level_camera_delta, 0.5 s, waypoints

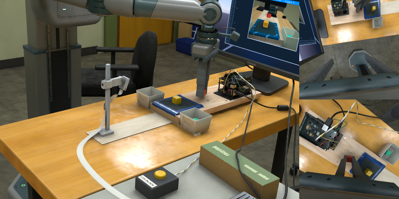R 193 490 1279, 0 100 0, -44 0 -90, 20. L 110 276 1560, 0 100 0, -78 0 -63, 128. Camera 544, 2 38 92, 100 -5 0

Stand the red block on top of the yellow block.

R483471488500514500480 L500500500500500500500
